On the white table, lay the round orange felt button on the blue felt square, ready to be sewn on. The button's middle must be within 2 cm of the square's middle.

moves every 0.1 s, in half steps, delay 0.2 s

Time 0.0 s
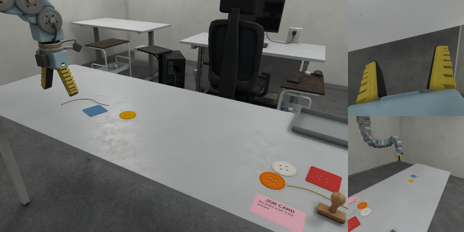C528 R407580436500600500589500455092e369523395

hold
B500500496
B500500487
B500500473
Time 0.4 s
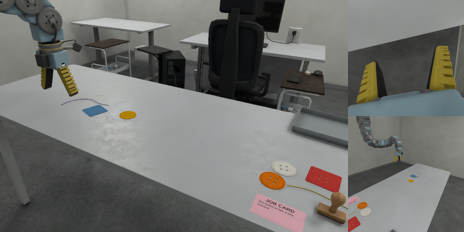C528 R407580436500600500589500454092e369523395

B500500460
B500500449
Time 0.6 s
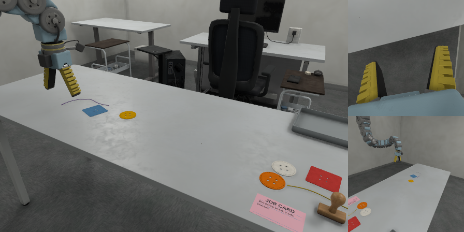C528 R411580435500600500588500452092e371523395

B500500440
B500500433
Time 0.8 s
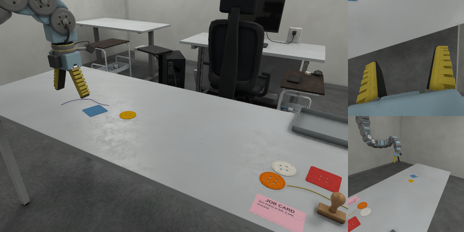C528 R420580433500600500584500446092e377523395

B500500428
B500500426
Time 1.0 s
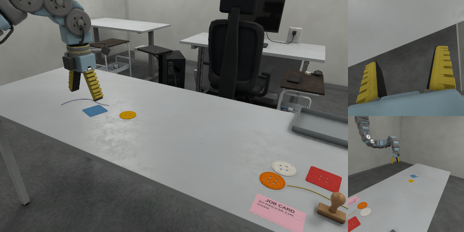C528 R433580429500600500579500438092e386523395

B500500427
B500500430
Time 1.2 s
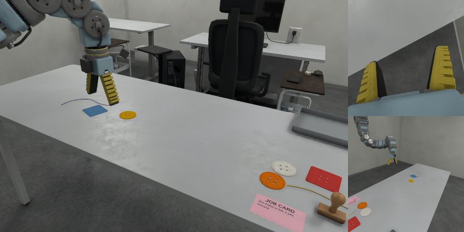C528 R445580424500600500573500432092e397523394

B500500435
B500500442
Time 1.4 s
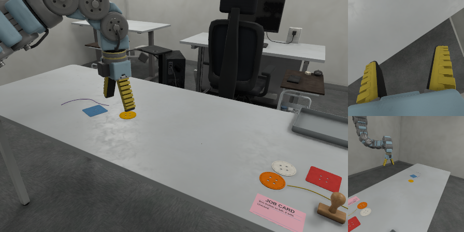C528 R462580414500600500563500422092e408523392

B500500453
B500500465
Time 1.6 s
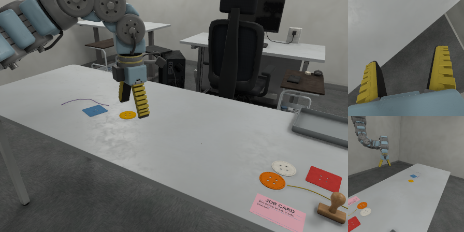C528 R474580405500600500555500416092e418523389

B500500477
B500500490
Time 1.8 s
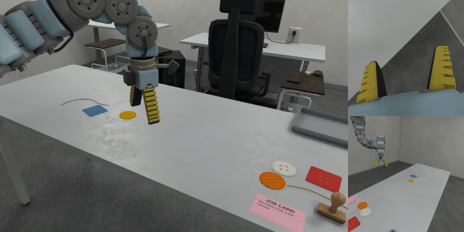C528 R481580399500600500549500413092e425523386

hold
hold
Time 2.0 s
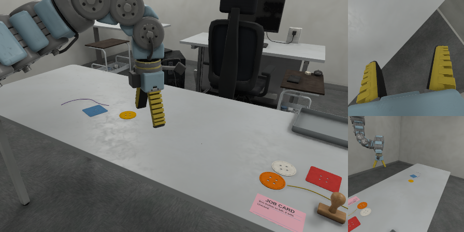C528 R484580396500600500547500412092e429523384

R519496503501502498500 B500500499
R542492508501504498500
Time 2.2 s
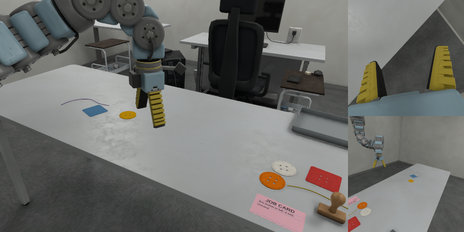C528 R484580396500600500547500412092e429523384

R564486512502504497500
R577482513502504497497
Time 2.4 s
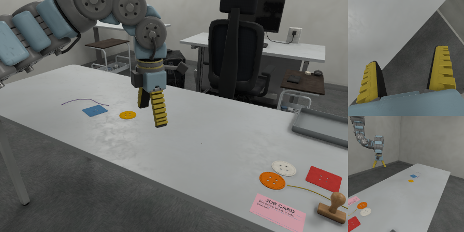C528 R487579396501600500546500411092e431523384

R591480510503506495500
R600478511504508493497
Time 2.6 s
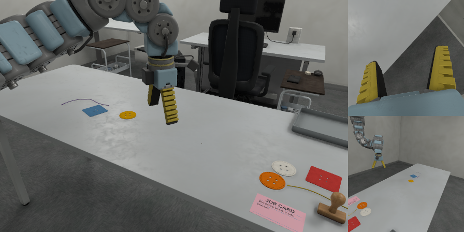C528 R494577398502600501544500410092e437523383

R602476510504508493500
R601478512504508493500
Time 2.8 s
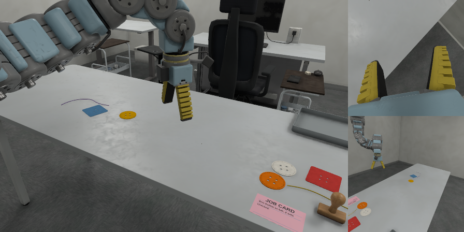C528 R504575399503600501542499409088e447522382

R592484527506506494500
R579492543506506494497
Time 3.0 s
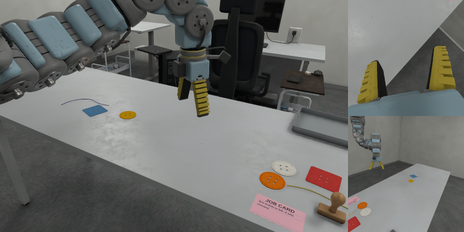C528 R516573400506600501539498408088e458521380

R578486523506508494500
R581472488507508493500
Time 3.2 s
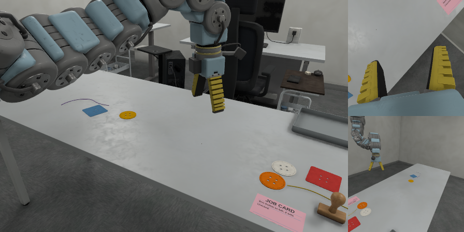C528 R525571404507600501537498407086e469519376

R581462461507508493500e563468452
R578454455507508493497e565454439
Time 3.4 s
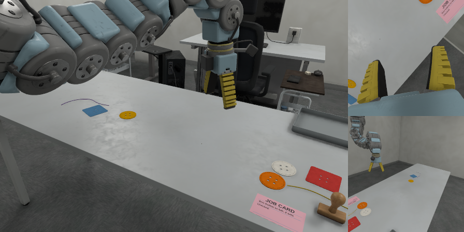C528 R533570405509600501534498406086e479516374

R581452459504506493500
R585450471503506495500
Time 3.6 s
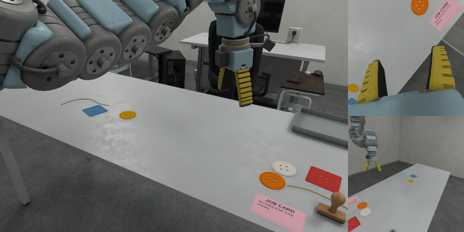C528 R543565400512599503530499405084e487512369

R588448480503508495500
R588444477502508494500
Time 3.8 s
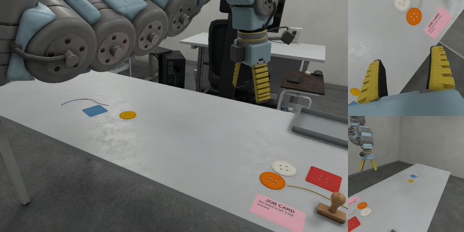C528 R549561397514599503529499404083e494507363

R577444480503506495500
R564448481503506495500
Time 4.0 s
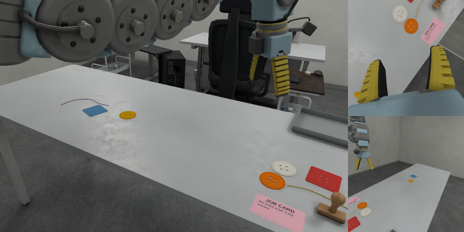C528 R561554393516599504525499403083e503501359

R547458485502506494500e531444484
R534468491e525436483
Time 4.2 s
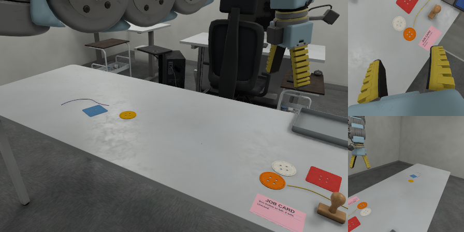C528 R570548391518598504523500403083e510493357

R519480493501502498500e516456486
Re505484492
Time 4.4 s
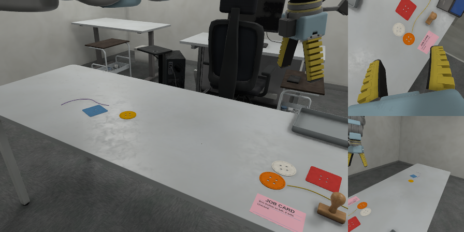C528 R574544390520598504521500402083e514487355

hold
hold
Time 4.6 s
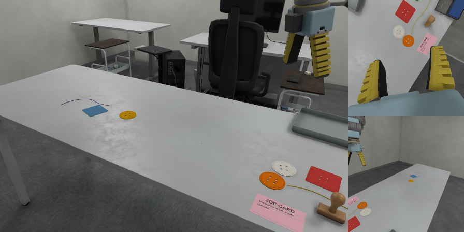C528 R576542389520598504520500402083e516481353

hold
R500502500
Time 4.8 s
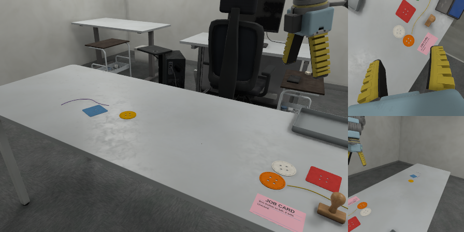C528 R576542389520598504520500402083e516481353

R500510500e499512502
R500518500e499522502
R500528500e500528500
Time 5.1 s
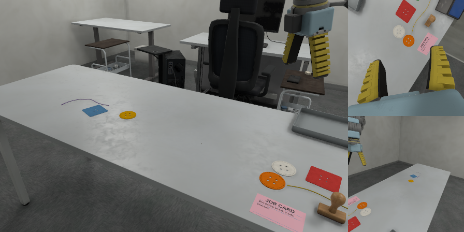C528 R576542389520598504520500402083e516481353

R500534500e500534500
R500540500e499542502
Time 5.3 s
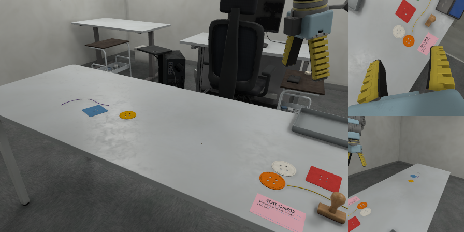C528 R576544389520598504520500402083e516483353

R499548502e500544500
R499552502e500546500
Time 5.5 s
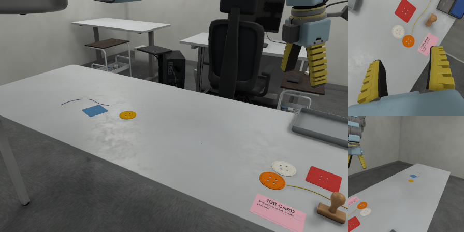C528 R576548389520598504520500402083e516487353

R500546500e500546500
R500542500e500546500
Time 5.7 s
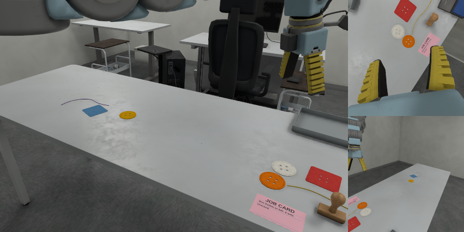C528 R576552389520598504520500402083e516492353

R500536500e498538499
R500538500e500536500
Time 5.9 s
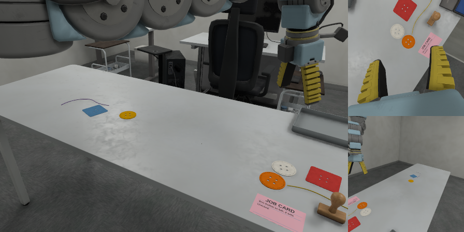C528 R576559389520598504520500402083e516497353

R501538498e500538500
R500534500e500534500
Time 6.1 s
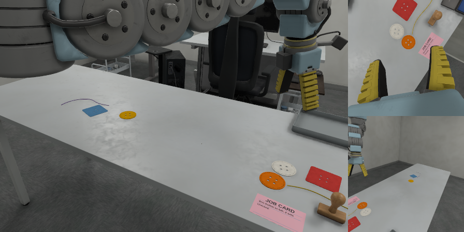C528 R576563389520598505520500402083e516501353

R500540500e497538501
R500542500e500542500
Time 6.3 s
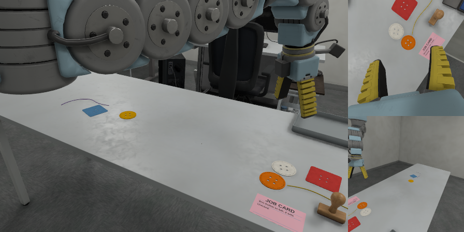C528 R576568389520598504520500402083e516505353

R500542500e500544500
R500542500e498544499
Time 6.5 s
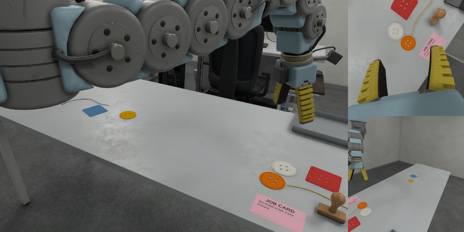C528 R576572389520598504520500402083e516510353

R500544500e498546499
R500544500e500546500
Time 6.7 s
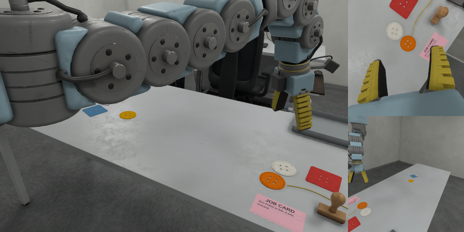C528 R576576389520598504520500402083e516514353

R500544500e500546500
R500544500e500542500
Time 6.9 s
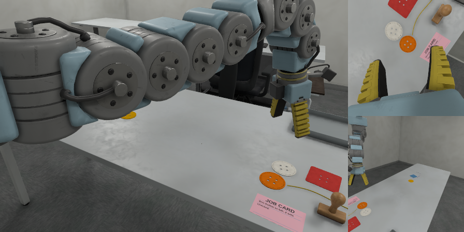C528 R576581389520598504520500402083e516519353

R500542500e500542500
R500544500e500544500
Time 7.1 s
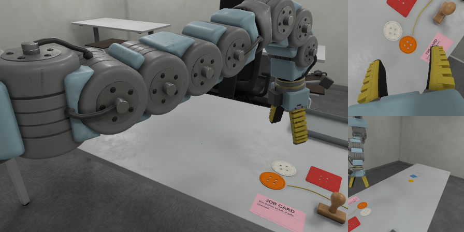C528 R576586389520598504520500402083e516525353

R500540500e500540500
R500540500e500540500
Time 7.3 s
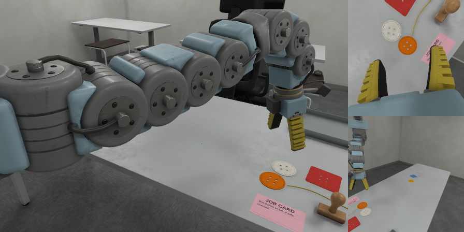C528 R576590389520598504520500402083e516529353

R500540500e498540499
R500542500e500542500
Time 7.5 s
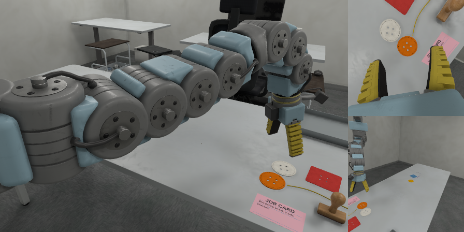C528 R576596389520598504520500402083e516534353

R500542500e500544500
R499540502e500544500
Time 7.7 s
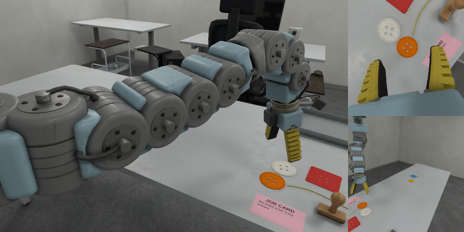C528 R576600389520598504520500402083e516538353

R500536500e500540500
R500530500e500534500
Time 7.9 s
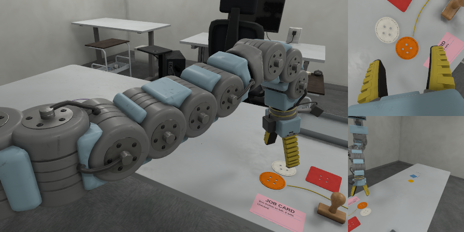C528 R576605389520598504520500402083e516543353

R500522500
R500514500
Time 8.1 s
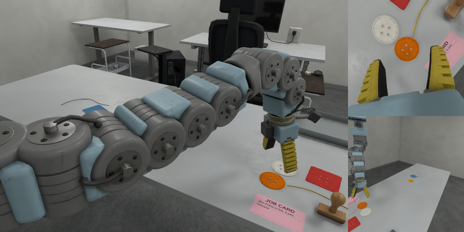C528 R576609389520598504520500402083e516548353

hold
hold
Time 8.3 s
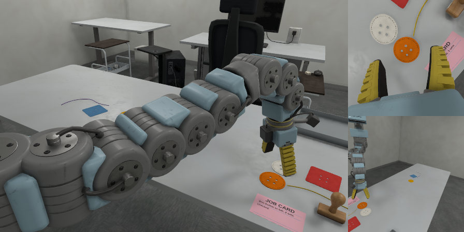C528 R576612389520598504520500402083e516550353

hold
R499530502498516503500
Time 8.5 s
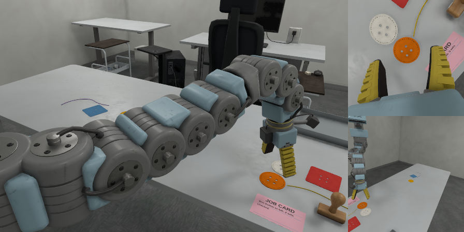C528 R576612389520598504520500402083e516550353

R501558503498528506500
R502562504500520504500
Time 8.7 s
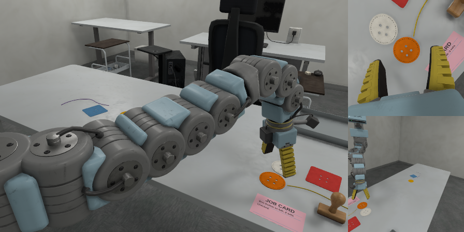C528 R576612389520598504520500402083e516551353

R507556500
R508542498
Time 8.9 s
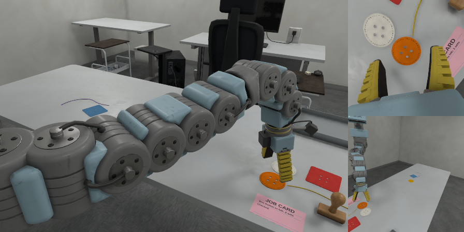C528 R576619390518598502510500400083e517552356

R506528502
R504522500
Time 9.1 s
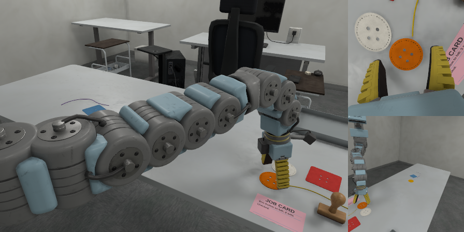C528 R576625389517599501507500400083e518553358

R504516500
R503508499
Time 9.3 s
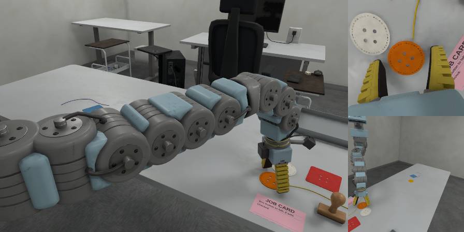C528 R577628390517599501507500400083e518555359

R503508499
hold
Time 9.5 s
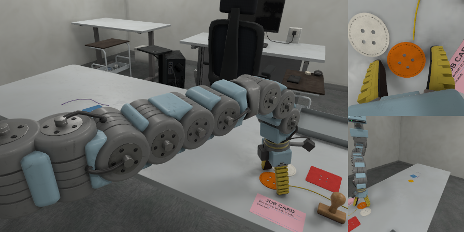C528 R577629390517599501507500400083e518555359

hold
R503504499498500499490
